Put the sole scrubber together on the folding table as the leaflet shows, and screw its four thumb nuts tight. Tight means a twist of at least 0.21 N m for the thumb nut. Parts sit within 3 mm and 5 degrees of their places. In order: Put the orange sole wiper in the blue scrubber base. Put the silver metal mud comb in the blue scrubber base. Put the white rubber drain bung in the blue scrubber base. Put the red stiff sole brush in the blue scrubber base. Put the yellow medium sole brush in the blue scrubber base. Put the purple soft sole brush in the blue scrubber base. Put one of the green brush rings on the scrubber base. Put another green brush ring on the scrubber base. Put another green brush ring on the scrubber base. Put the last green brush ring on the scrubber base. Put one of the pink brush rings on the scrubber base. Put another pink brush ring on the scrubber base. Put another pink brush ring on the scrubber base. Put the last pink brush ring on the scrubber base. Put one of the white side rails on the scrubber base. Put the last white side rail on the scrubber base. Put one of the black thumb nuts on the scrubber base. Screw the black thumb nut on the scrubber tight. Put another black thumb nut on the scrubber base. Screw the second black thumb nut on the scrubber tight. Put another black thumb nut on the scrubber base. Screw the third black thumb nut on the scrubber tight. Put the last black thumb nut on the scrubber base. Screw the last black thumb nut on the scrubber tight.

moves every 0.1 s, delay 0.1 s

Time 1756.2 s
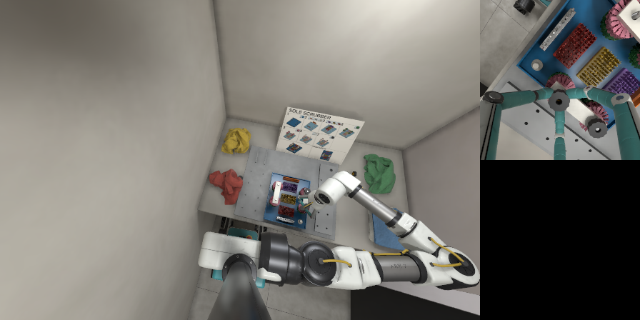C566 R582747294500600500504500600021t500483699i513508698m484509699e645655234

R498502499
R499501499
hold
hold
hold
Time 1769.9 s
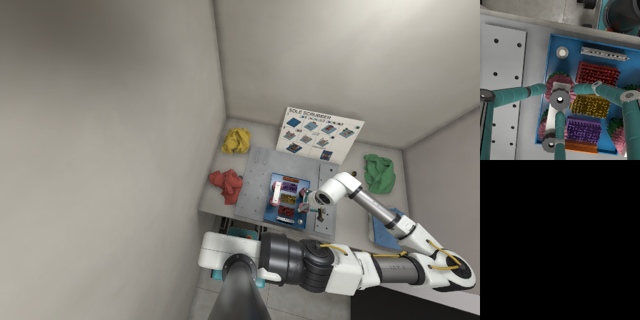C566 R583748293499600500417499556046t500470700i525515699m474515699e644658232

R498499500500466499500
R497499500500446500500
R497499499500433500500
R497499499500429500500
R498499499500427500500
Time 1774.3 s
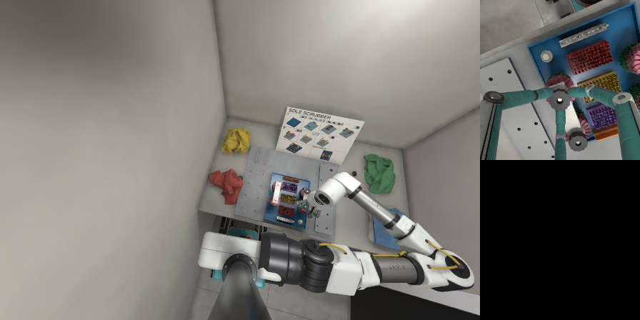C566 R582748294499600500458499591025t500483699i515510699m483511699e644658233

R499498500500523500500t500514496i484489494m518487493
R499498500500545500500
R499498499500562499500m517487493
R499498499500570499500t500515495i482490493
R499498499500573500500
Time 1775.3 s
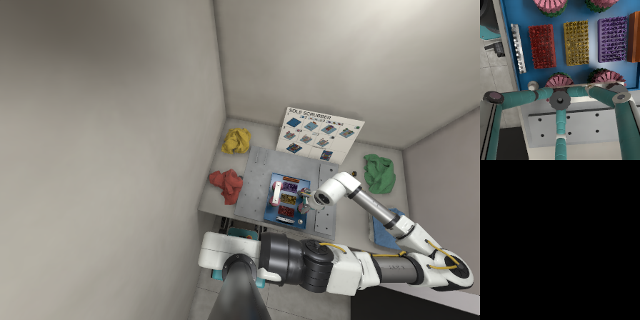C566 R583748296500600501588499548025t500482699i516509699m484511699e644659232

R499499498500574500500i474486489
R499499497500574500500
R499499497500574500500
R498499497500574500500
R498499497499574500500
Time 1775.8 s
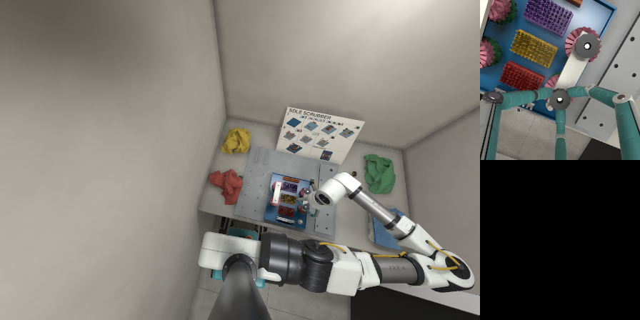C566 R584748296501600501586500450024t500482699i516509699m484511699e644658232

R498499497499574500500
R498499497499574500500
R497499497500574500500m522481490
R497499497500573500500
R496499498500573500500
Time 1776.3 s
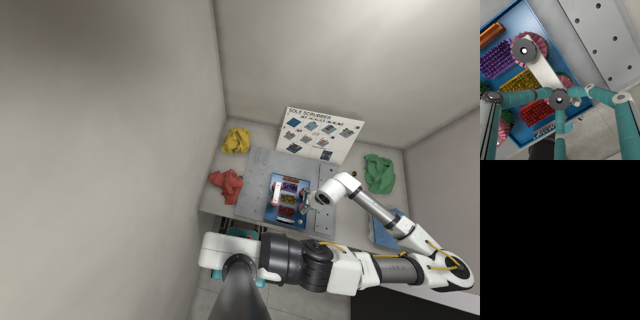C566 R585748294501600500501500400024t500481699i515509699m483510699e644659232

R496499498500574500500
R496499499500574500500
R497499499500574500500t500522493i476486490
R497499499500574500500
R497499500500574500500
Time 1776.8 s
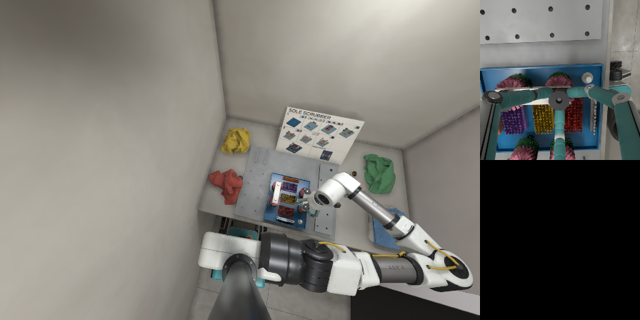C566 R584748293500600499421500438024t500481699i515509699m483509699e644659232

R498499500500574500500
R498499500500574500500
R499499500500570500500
R499499500500551500500i477485490
R499499500500529500500
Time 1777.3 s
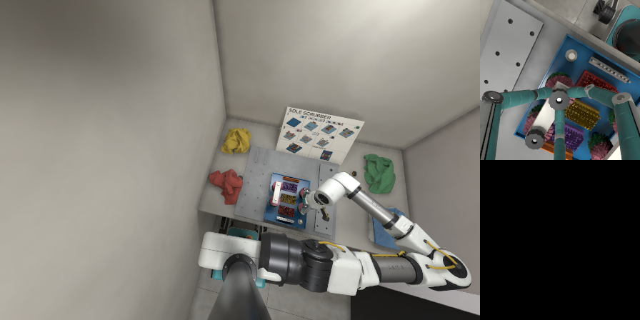C566 R583748293499600500406500535024t500481699i515509699m483509699e644660233

hold
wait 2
Rt500515496i484489494m515486494
Rt500508498i492494497m508493497
Rt500501500i499500500m501500500
Rt500499500i500501500m499500500
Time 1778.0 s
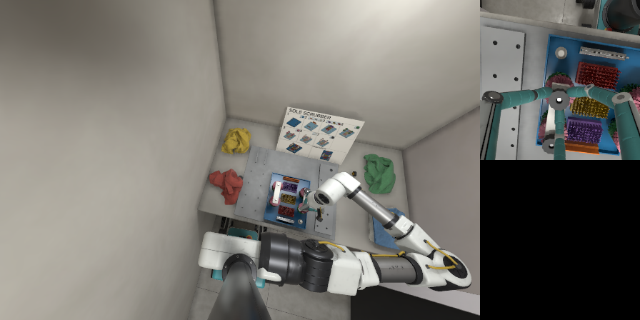C566 R583748293499600500418500557028t500480700i517510699m481511700e644660233

Rt500499500i501501500m499500500
Rt500498500i501500500m498500500
Rt500497500i502501500m498501500
Rt500492500i508505500m492504500
Ri509505500m494504500
Rt500495500i506503500
Rt500498500
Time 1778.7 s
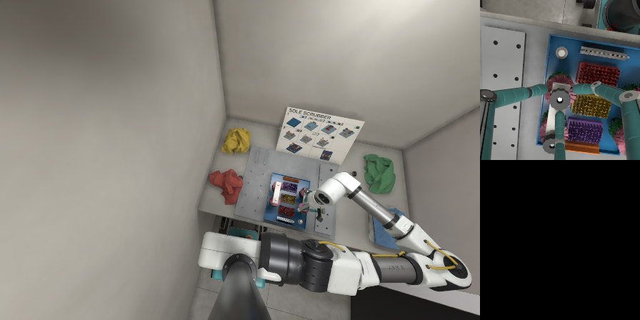C566 R583748293499600500418500557046t500471700i526515700m474515700e644660232

R498498499500488500500
R499499499500466500500
R499499499500445500500
R499499499500433500500
R499499499500428500500
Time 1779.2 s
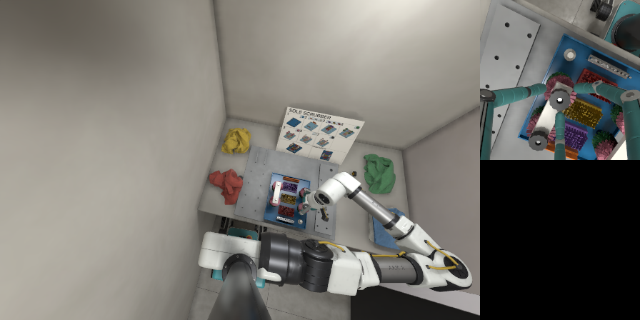C566 R583748293499600499403499523047t500470700i526515700m474515700e644660232

R499498499500427500500
R499498499500426500500
R499498499500426500500
R499499500500426500500
R499499500500426500500
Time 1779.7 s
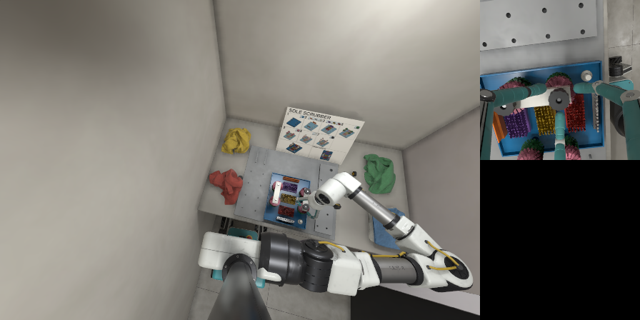C566 R585748293500600499437499422047t500470700i526515700m474515700e644659232

R498499500500426500500
R498499500500426500500
R498500500500426500500
R499500500500426500500
R499500500500426500500
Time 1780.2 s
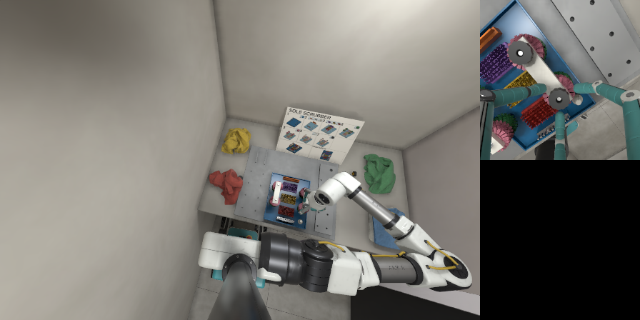C566 R585748295501600499525499403047t500470700i526515700m474515700e644660232

R499499499500426500500
R499499499500427500500
R499499500500427500500
R498499500500426500500
R498499500500426500500
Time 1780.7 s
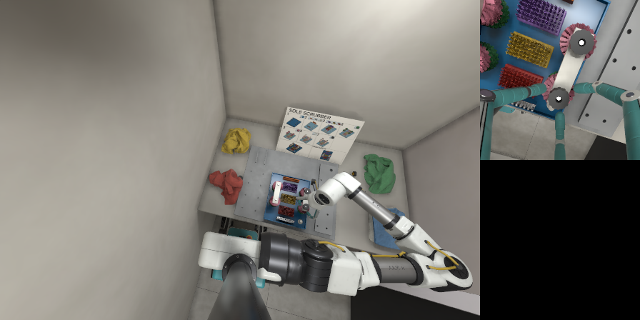C566 R584748296501600500596499471047t500470700i526515700m474515700e644660232

R498499500500426500500
R498499499500426500500
R498499499500426500500
R498499499500426500500
R498499500499426500500
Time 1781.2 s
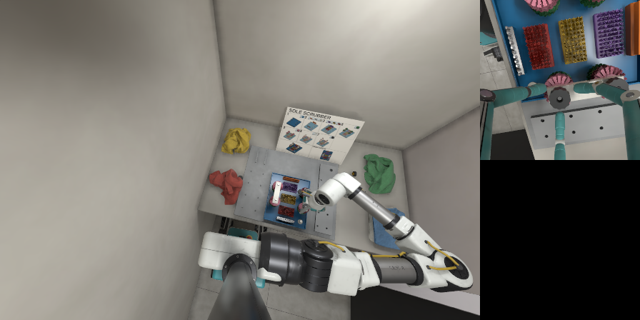C566 R583748295500600501567499574047t500470700i526515700m474515700e644659232

R498499500499426500500
R498499500500426500500e500493499
R498499500500427500500
R498499499500439500500
R498499499500460500500
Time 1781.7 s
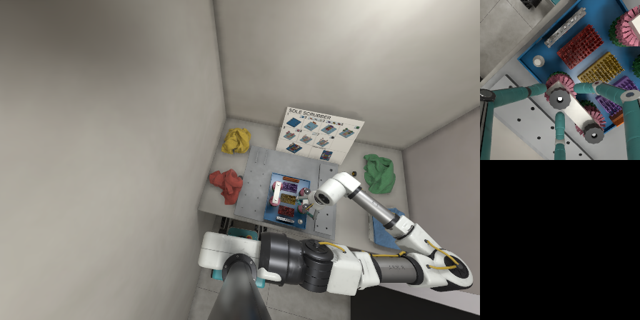C566 R582749294500600501481499598047t500470700i526515700m474515700e644659233

hold
hold
hold
hold
Rt500503500i498499500m503498500
Rt500509500i493496500m507496500
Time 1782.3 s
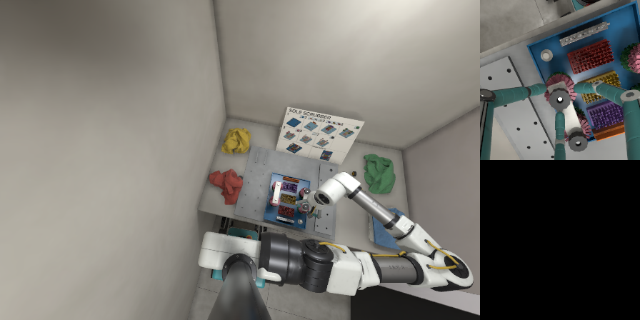C566 R582749294499600501457499590046t500471700i526515700m474515700e644659233

Rt500512500i490494500m511494500
Rt500512500i490494500m511494500
Rt500502499i497499499m503498499
Rt500508497i491495496m509495496
Rt500515493i481489491m519489491
Rt500520492i476486489m524486489
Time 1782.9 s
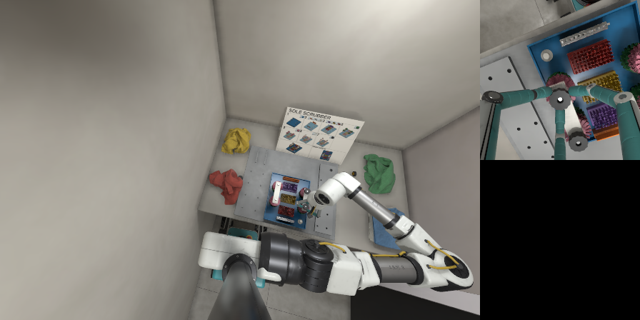C566 R582749294499600501457499591027t500480699i518510699m483510699e644659233

Rt500519493i477487490m523486490
hold
R499498500500504500500i477488491
R499498500500523500500
R499498500500545500500
R499498500500562500500
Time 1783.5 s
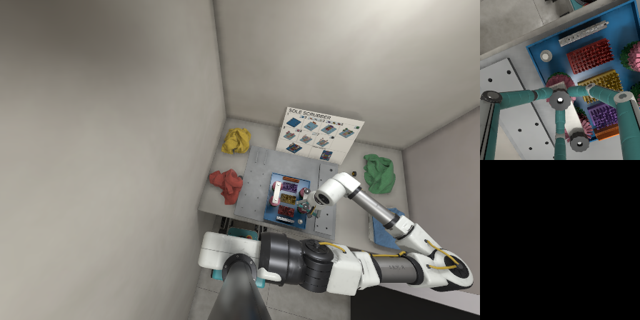C566 R582749294499600501463499593024t500482698i517509698m484510699e644659233

R499498500500570499500
R499498500500573499500
R499499500500574500500
R499499500500574500500i476490491m522484490
R499498500500574500500
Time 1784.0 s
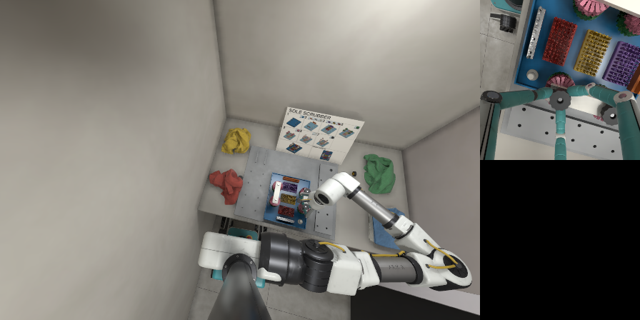C566 R582749295500600501552499585024t500482698i517508698m484510699e644660233

R499498499500574500500
R499498499500574500500
R499498499500574500500
R499499499500574499500
R499498499500574499500
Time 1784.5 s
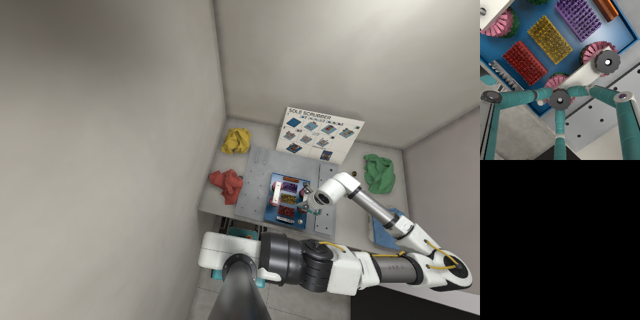C566 R584749296500600500600500499024t500482698i517509698m484509699e644660232

R499498498500574499500
R499498498500574500500
R499498498500574500500
R499498498500574500500
R499498498500574500500
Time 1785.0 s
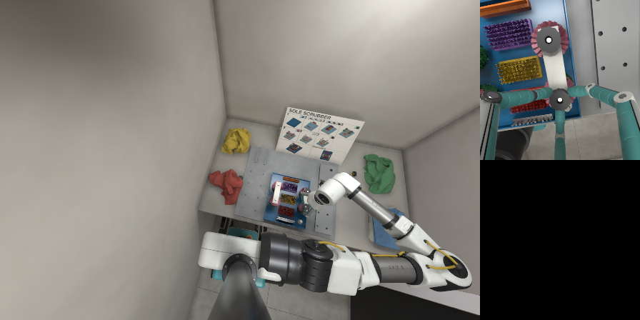C566 R585749295500600499542499409024t500481698i517509698m484509699e644660232

R498498498500574500500
R498498498500574500500
R498498499500574499500
R498498499500574499500
R497498499500574500500
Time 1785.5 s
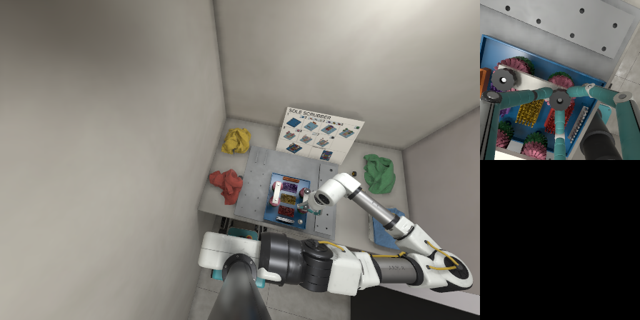C566 R585749294500600499452499412024t500482698i516509698m484509699e644660232

R498498499500574500500
R498499500500574500500t500518494i476491491
R498499500500574500500
R498499500500574500500t500515496i480493493m519486492
R498499500500570500500t500516495i479492492m520485491
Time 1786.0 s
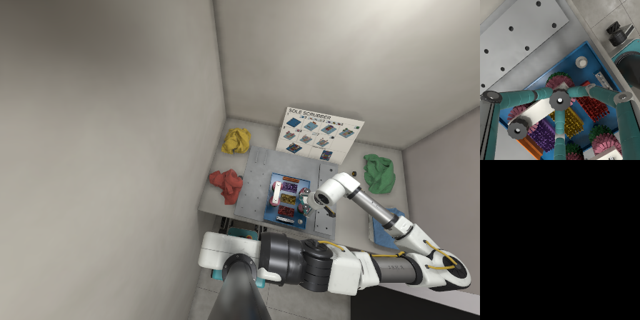C566 R584749293499600499400499495024t500482698i516509698m484509699e644660232

R498499500500551500500
Rm521486491
hold
hold
hold
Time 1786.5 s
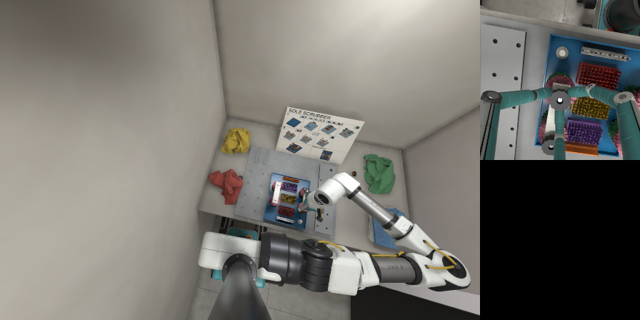C566 R583749293499600500418499557024t500481698i516509698m483509699e644661232

hold
Rt500508498i489496497m511493496
Rt500501500i500500501m500500501
Rt500499500i501500500m499500500
Rt500498500i501501500m498501500
R499499500t500496500i503502500m496502500
Rt500495500i504503500m496503500
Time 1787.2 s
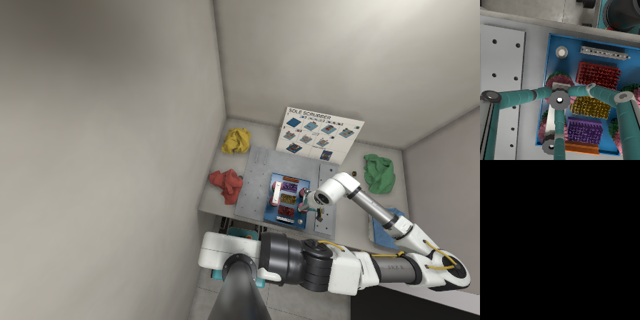C566 R583749294499600500418499557030t500479699i518510699m481510699e644661232

Rt500493500i506504500m494504500
Rt500494501
Rt500496501i504502501m496503501
Rt500498501i502501501
R498499499500488500500
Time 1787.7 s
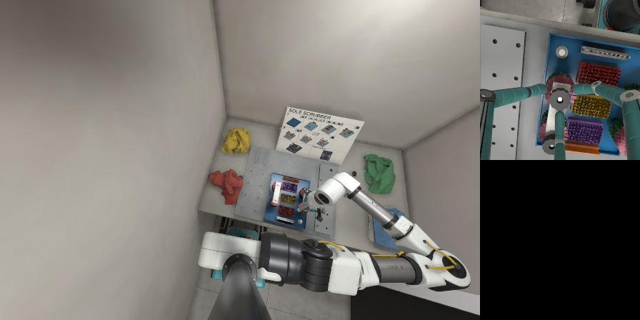C566 R583749294499600500418499557045t500471700i525514699m475514699e644661232

R498499499500466500500
R498499499500445500500
R499499499500432500500
R499500500500427500500
R499500500500425499500
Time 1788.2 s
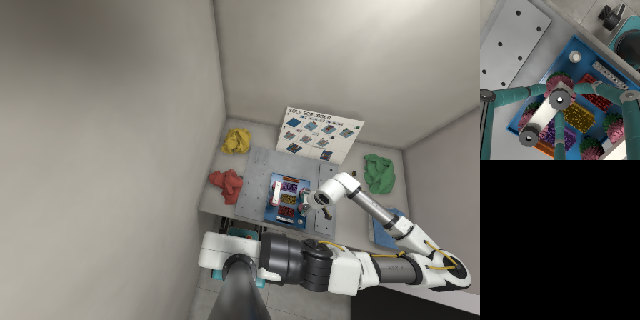C566 R584749293499600499400499492046t500471700i526515700m474515700e644660232

R498499500500425499500
R498499499500425500500
R498499499500425500500
R499499499500425500500
R497499501500424500500
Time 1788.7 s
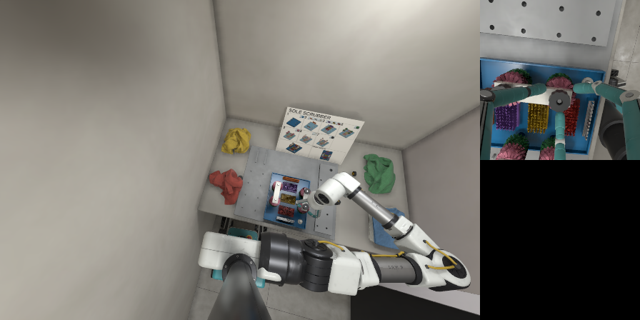C566 R585749294500600499457499410046t500471700i525515700m474515700e644661233

R498499501500424500500
R498499500500424500500
R498499499500425500500
R498499499500437500500
R499499499500460500500
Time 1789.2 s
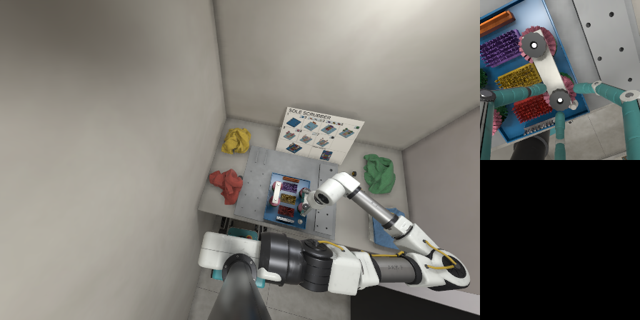C566 R585749296501600500548499412046t500470700i525515700m474515700e644661233

hold
hold
R498499500500498500500
R498499500
hold
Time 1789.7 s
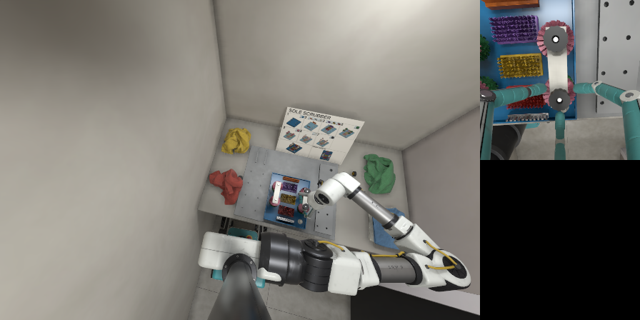C566 R584749296501600500568499427046t500470700i525515700m474515700e644661232

Rt500503500i497498500m503498500
Rt500509500i492496500m508495500
Rt500513500i489494500m511493500
Rt500513500i489494500m511494500
Rt500502499i497498499m504498499
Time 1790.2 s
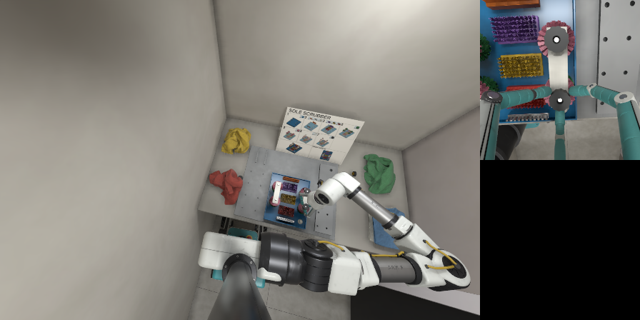C566 R584749296501600500568499427028t500481700i517510700m482511700e644661232

Rt500512496i485491494m516490494
Rt500519493i476485490m525484489
Rt500517495i480488493m521487492
Rt500516494i481487492m521487491
Rt500517494i481486491m521486491
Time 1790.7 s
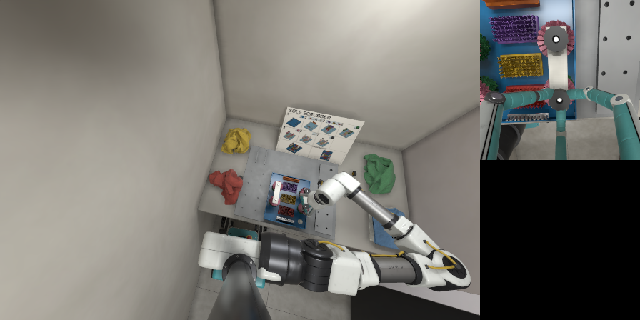C566 R585749296501600500568499427017t500485698i512509699m487509699e644661232

R498499500500503500500i480486491
R498499500500515500500
R499499499500529500500
R499499499500539500500
R499499500500542500500t500520493i477484489m521482489
R498499500500532500500t500518494i481487491m518483491
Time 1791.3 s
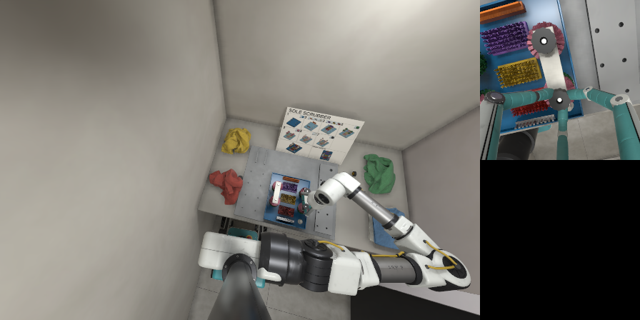C566 R585749295500600499543499410017t500485698i511509699m490511699e644660232

Rm517483491
Rt500519494i479485491m519481491
Rt500521493i477483489m522480489
Rt500524491i474481487m525478487
Rt500525490i473480486m526477486
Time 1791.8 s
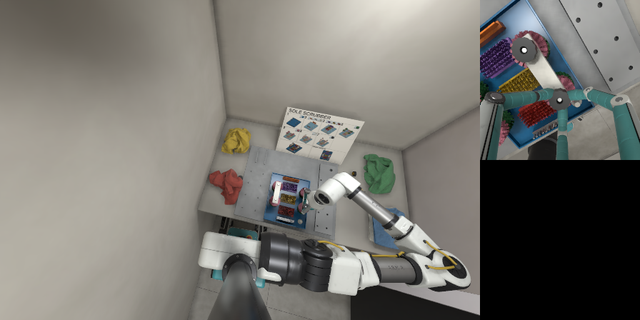C566 R585749295500600499523499403017t500485699i510510698m490511699e644661232

R499499500500510499500m527479486
R499499500500529499500
R499499500500536500500
R499499500500528500500i473480486
hold
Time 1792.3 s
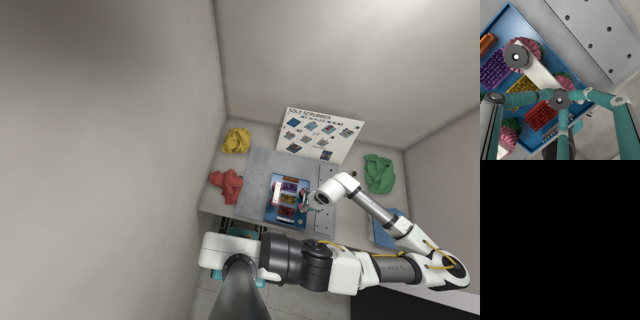C566 R585749295500600499500499400016t500485698i510510698m491512699e644661232

hold
hold
hold
R498498500500519500500m525477486
R498498500500536500500
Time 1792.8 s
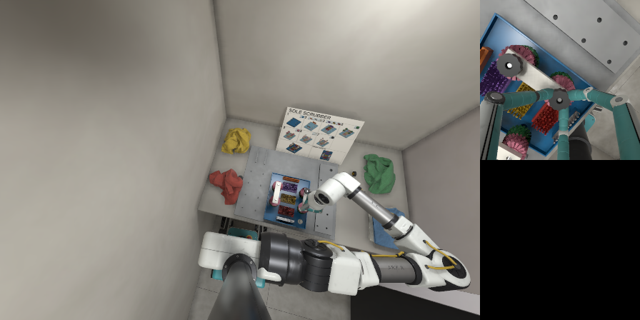C566 R585749295500600499487499401016t500485698i510510698m491512699e644661232

R498498500501535500500
R498498500501522499500
hold
R499499500500503500500i472481486m524476486
hold
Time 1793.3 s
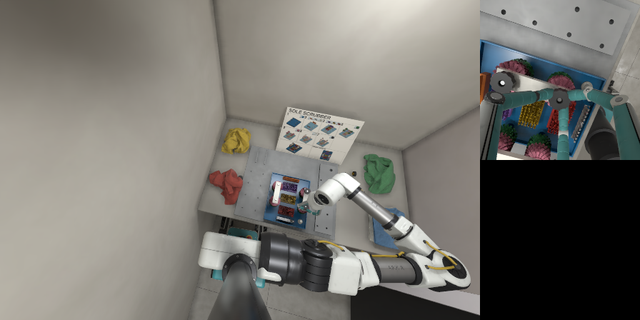C566 R585749294500600499455500411016t500485698i510510698m491512699e644661232

hold
hold
R498498500500519500500
R498498500500535499500
R498498500500535499500
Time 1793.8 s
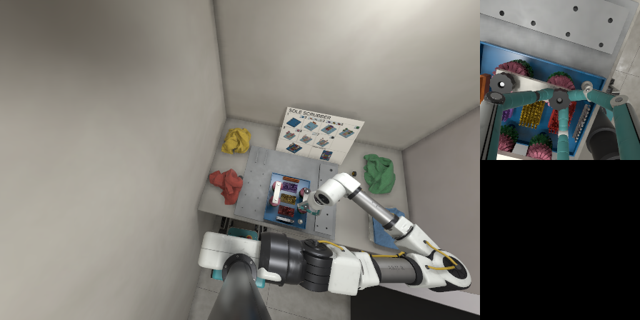C566 R585749294500600499447499415016t500485698i510510698m491511699e644661232

R499498500500522500500
hold
R499498500500503500500m524475486
hold
hold
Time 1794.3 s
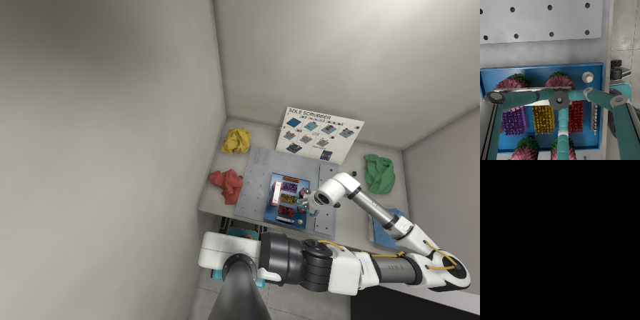C566 R584749294500600499427499432016t500485698i510510698m491511699e644661232

hold
R499498500500519500500
R499498500500535500500
R499498500500535500500
hold
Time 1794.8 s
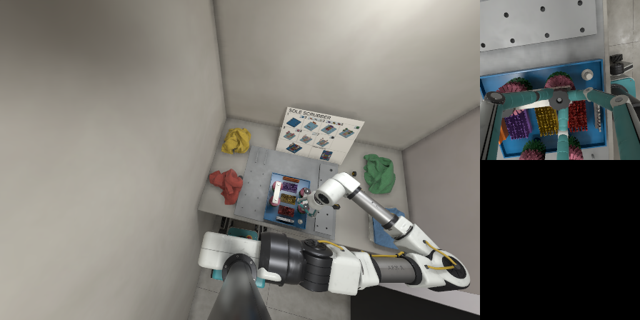C566 R584749293499600499417499444016t500485698i510510698m491511699e644661232

hold
R499498500500503499500t500525491m523474486
hold
hold
hold
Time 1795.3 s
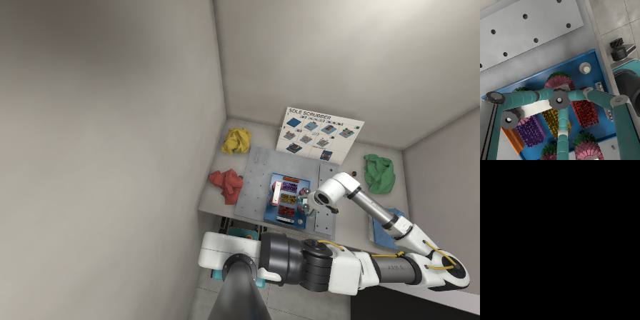C566 R584749293500600499408499461016t500485699i510510698m491511699e644661232

R499498500500519500500
R499499500500536500500
R499499500500536500500
hold
hold
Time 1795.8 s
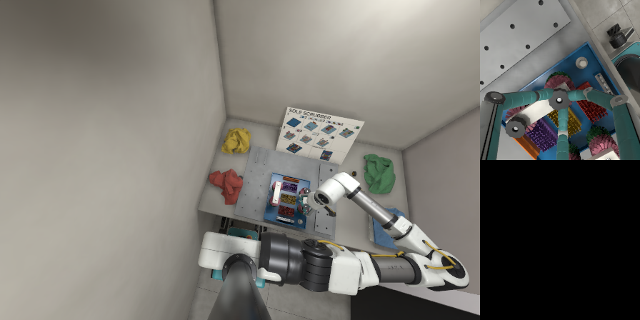C566 R584749293499600499401499490016t500485699i510510698m491511699e644661232

hold
hold
hold
R499498499500520500500
R499498499500536500500
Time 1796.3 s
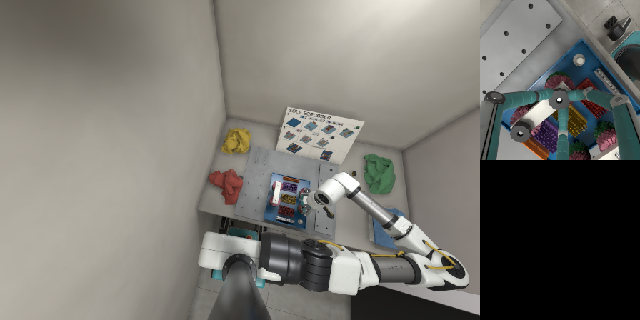C566 R584749293499600499400499495016t500484699i510510698m491511699e644661232

R499498499500535500500
R499499499500522500500m522473486
hold
hold
hold
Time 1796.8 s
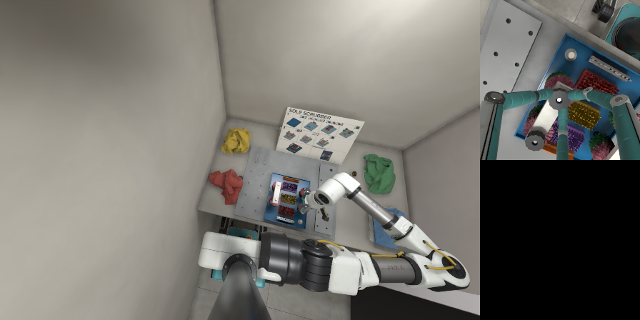C566 R583749293499600500404499528016t500484699i510509698m491511699e644661232

hold
R499498499500520499500
R499498499500536499500
R499498499500536500500
hold
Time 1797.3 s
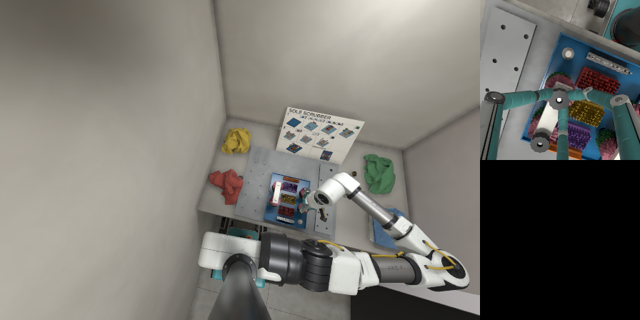C566 R583749293499600500410499543016t500484699i510509698m491511699e644661232

hold
hold
Ri472483486m521472486
hold
Rt500513496i485491494m512487494
